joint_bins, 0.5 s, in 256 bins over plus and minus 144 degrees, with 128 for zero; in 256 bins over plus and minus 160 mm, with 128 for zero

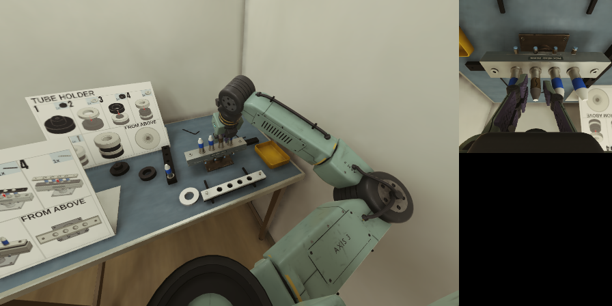R joints 80 92 -64 120 89 -86 -146, 704 -125 129, 49 7 -87, -13 99 1, 29. Torso joints 618. Base. Head -16 43. Camera 236 -23 492, 70 -20 -68, -28 -96 0

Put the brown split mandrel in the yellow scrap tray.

128 128 127 128 127 128 128 61 128 128 128 128 128 128
